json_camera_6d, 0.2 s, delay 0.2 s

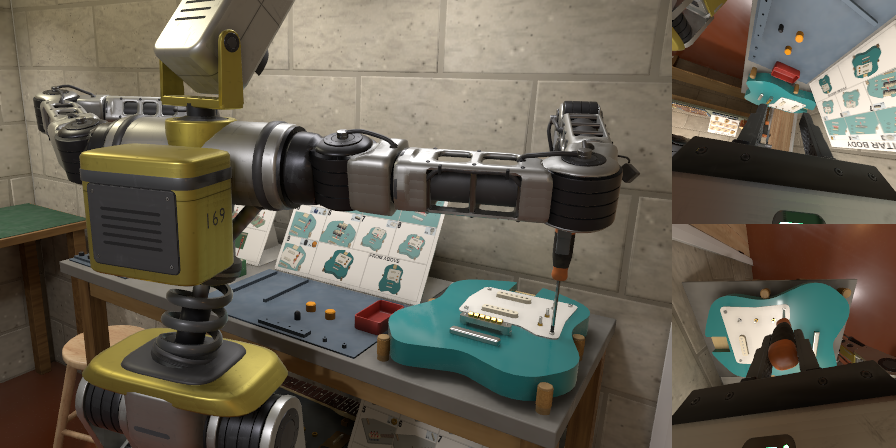R 388 34 981, -1 97 26, -38 24 -89, 29. L -141 -74 1194, 66 75 -6, 35 -24 91, 46. Base. Camera 503, 1 -97 -26
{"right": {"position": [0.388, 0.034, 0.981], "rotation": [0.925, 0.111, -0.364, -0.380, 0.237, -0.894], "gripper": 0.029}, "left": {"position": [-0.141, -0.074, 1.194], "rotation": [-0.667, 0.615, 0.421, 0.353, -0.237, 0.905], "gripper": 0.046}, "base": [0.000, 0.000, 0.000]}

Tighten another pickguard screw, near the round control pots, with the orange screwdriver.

{"right": {"position": [0.387, 0.036, 0.981], "rotation": [0.307, 0.252, -0.918, -0.951, 0.065, -0.301], "gripper": 0.000}, "left": {"position": [-0.140, -0.074, 1.194], "rotation": [-0.667, 0.615, 0.421, 0.353, -0.236, 0.905], "gripper": 0.046}, "base": [0.000, 0.000, 0.000]}
